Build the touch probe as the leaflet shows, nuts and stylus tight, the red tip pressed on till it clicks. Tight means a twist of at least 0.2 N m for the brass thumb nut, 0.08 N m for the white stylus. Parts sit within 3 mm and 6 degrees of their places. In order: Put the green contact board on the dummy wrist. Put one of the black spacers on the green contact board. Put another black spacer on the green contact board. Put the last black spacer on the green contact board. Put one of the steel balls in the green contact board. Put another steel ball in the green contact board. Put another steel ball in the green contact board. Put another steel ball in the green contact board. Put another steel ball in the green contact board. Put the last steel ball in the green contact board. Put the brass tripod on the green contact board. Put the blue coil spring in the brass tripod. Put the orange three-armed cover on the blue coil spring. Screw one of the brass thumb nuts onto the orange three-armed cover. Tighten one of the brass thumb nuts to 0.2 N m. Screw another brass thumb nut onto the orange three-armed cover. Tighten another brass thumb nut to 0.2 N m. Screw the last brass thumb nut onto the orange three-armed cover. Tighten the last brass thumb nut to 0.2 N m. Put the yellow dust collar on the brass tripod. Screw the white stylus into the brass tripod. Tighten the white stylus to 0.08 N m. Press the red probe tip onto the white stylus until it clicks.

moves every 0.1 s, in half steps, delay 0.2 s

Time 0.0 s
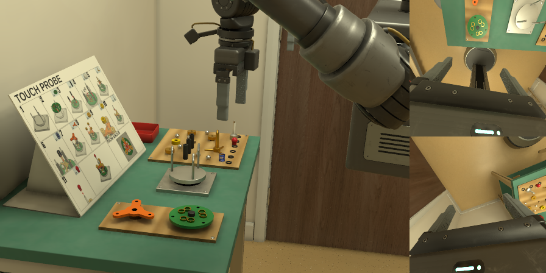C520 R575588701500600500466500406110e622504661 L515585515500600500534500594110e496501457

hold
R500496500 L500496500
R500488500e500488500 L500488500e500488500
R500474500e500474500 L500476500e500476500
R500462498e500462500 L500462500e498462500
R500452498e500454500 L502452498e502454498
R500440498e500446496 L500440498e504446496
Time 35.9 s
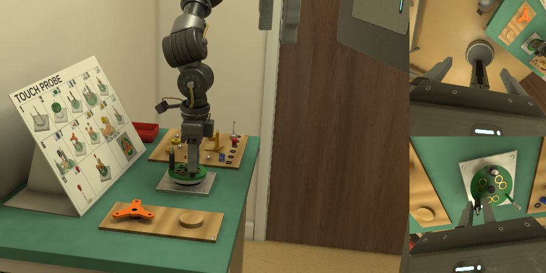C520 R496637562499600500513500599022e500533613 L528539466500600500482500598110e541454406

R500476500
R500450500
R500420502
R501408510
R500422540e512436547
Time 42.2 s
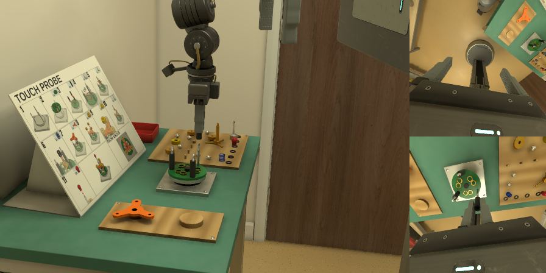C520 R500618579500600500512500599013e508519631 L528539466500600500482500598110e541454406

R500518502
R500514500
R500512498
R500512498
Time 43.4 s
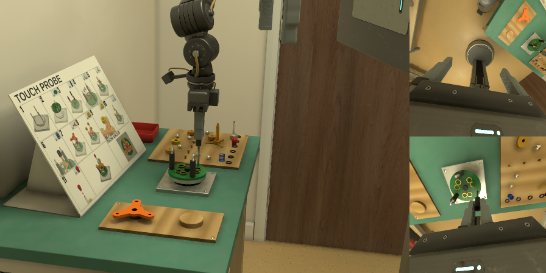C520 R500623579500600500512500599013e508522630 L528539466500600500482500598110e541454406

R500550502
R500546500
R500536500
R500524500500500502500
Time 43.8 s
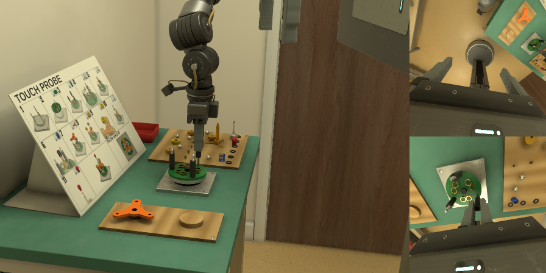C520 R500633579500600500512500599013e508528629 L528539466500600500482500598110e541454406

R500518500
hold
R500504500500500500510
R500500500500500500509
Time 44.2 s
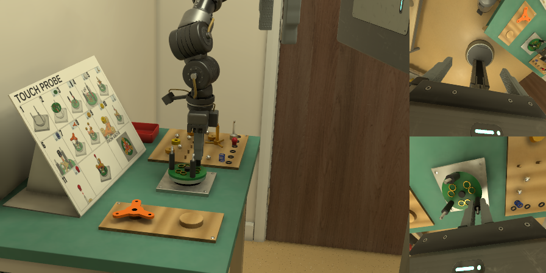C520 R500636579499600500512500599013e508531628 L528539466500600500482500598110e541454406

hold
hold
hold
hold
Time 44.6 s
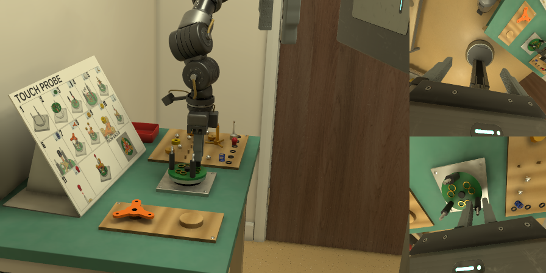C520 R500636579499600500512500599022e508531628 L528539466500600500482500598110e541454406

R500474500
R500446500
R500412502e500442518
R505406514e506436526
R512442543500504500500e528454546
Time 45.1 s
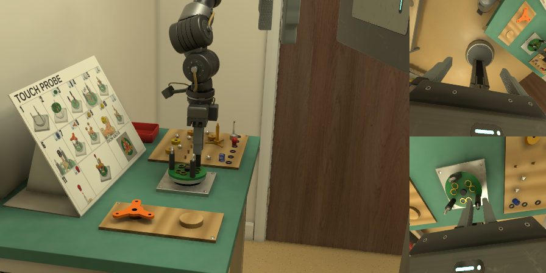C520 R499625579499600500512500599022e508525630 L528539466500600500482500598110e541454406

R521496576500508498500
R527544598500510498500
R525564598500510498503
R522572590500508498500
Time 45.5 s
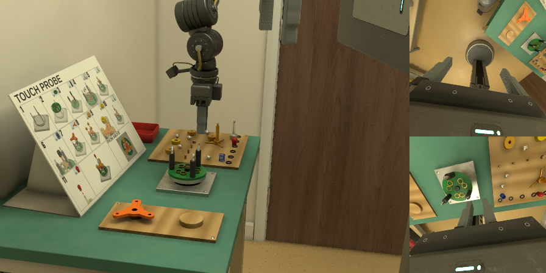C520 R503623590499600500516500599022e516521640 L528539465500600500482500598110e541454406

R519568579500508500500
R513558551
R506546526
R503528508
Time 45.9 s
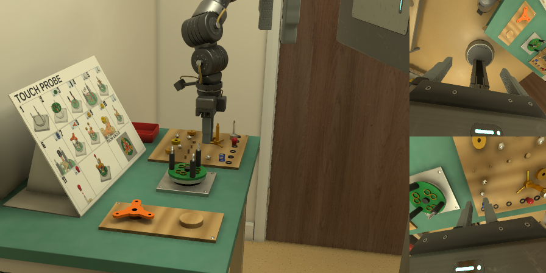C520 R506636606500600500521500598025e525526648 L528538466500600500482500598110e541454406

hold
hold
hold
hold
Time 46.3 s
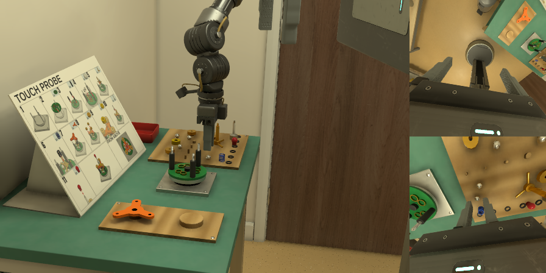C520 R506640607500600500521500598025e526528648 L528539466500600500482500598110e541454406

hold
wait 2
R500520498
R502538496
R504544496
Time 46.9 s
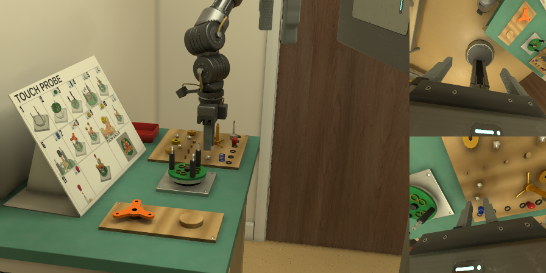C520 R506641607500600500521500598025e525528647 L528539466500600500482500598110e541454406

R502532498
R500518498500500500500
R500506500
hold
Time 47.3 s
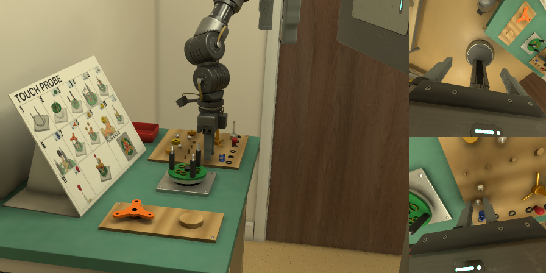C520 R507647606500600500521500598025e524532645 L528539466500600500482500598110e541454406

hold
R500500500500500500485
hold
hold
hold
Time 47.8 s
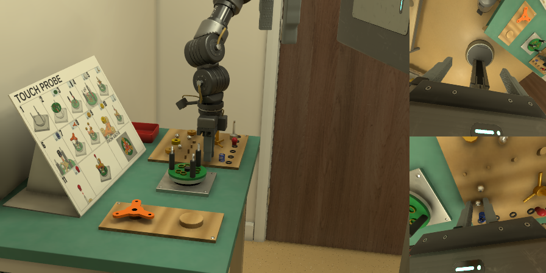C520 R507648606500600500521500598018e524533645 L528539466500600500482500598110e541454406

hold
R500500500500500500497
R500500500500500500497
R500500500500500500497
R500500500500500500497
R500496500500500500497
R500476498500500500497
R497452494500500500497e499468508
R486432475500502500497
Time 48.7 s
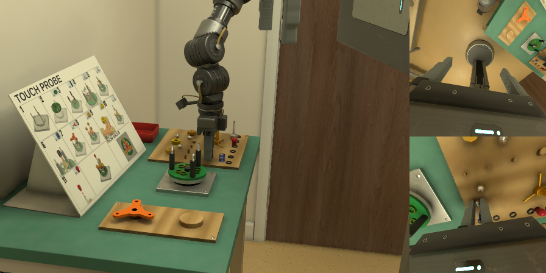C520 R507646606500600500521500598013e524532645 L528539466500600500482500598110e541454406

R474426454500502500497
R462424435500504500497
R457426428500504500497
R455426424500504498497
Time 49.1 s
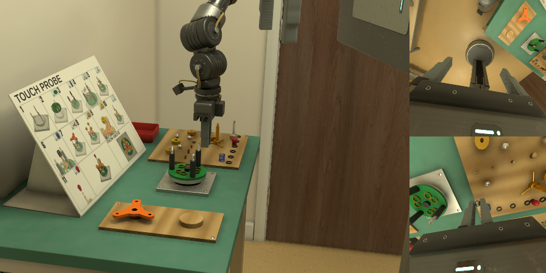C520 R503633599500600500522500598013e521525644 L528538466500600500482500598110e541454406

R457428424502504498497
R457434426502504498497
R460448429500504500497
R469486445500504500497e459490447
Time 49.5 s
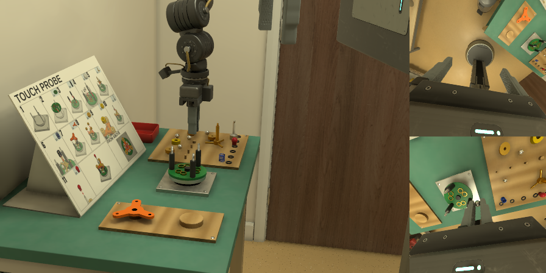C520 R494619584500600500525500597013e510519634 L528539466500600500482500598110e541454406

R481522464500502500497
R490544483500500500497
R495542494500500500506
R500526500
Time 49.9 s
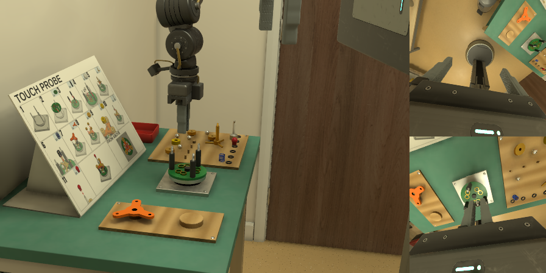C520 R489620576500600500526500596013e504520626 L528539466500600500482500598110e541454406

hold
hold
hold
hold
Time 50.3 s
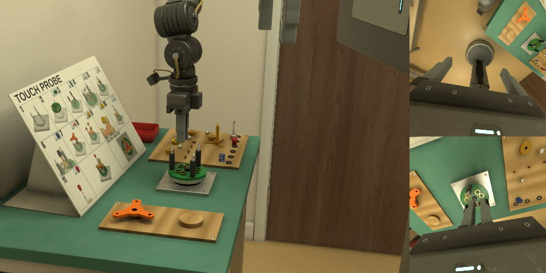C520 R489624576500600500527500596013e504522626 L528538466500600500482500598110e541454406

R500516500
R500534500
R500552500
R500560500
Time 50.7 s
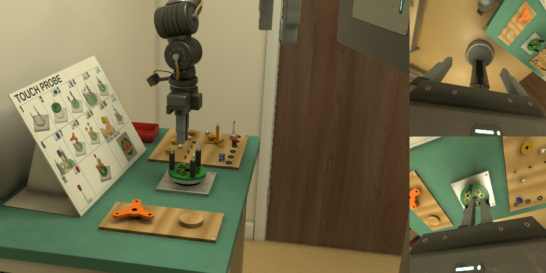C520 R489626576500600500527500596013e504524625 L528539466500600500482500598110e541454406

R500558500
R500550500
R500536500
R502524500
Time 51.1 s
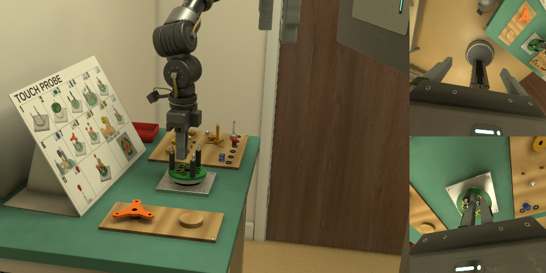C520 R489637576500600500527500596013e504531623 L528539466500600500482500598110e541454406

R500512500
R500504500500500500510
R500500500500500500506
hold
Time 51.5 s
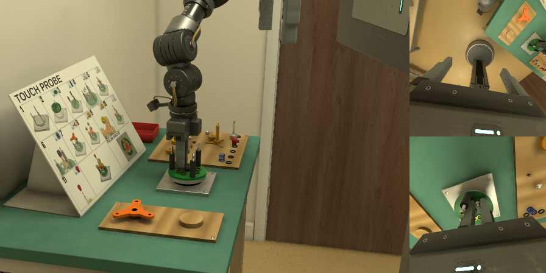C520 R489641576500600500527500596013e504533622 L528539466500600500482500598110e541454406

hold
hold
hold
hold
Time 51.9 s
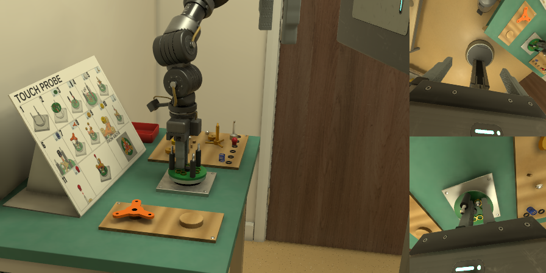C520 R489640576500600500527500596019e504533622 L528539466500600500482500598110e541454406

hold
R500476500
R500450500
R500420500e498446518
R502408504e500436522
R508416527
R517444553500500500503
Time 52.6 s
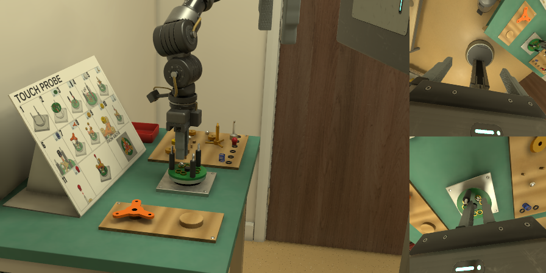C520 R489630576500600500527500596019e504525625 L528539466500600500482500598110e541454406

R525496576
R526538588500500498504
R528562592500500498500
R526564592
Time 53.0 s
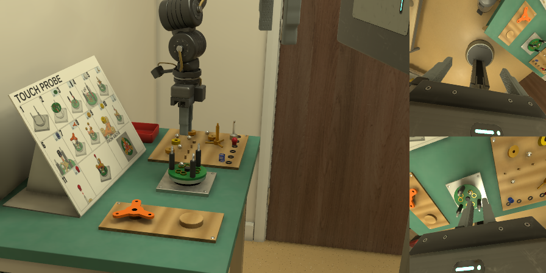C520 R492623586500600500527500596023e512521636 L528539466500600500482500598110e541454406

R526562586
R523556578
R520542562
R514530545
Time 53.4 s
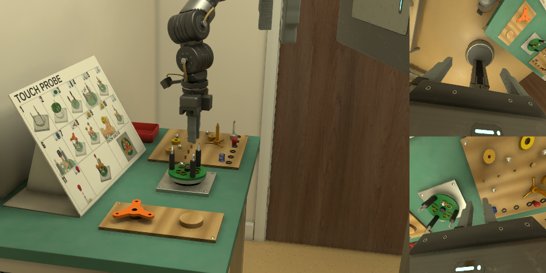C520 R497635603501600500526500596023e522526645 L528539466500600500482500598110e541454406

R506516522
R503506508
hold
hold
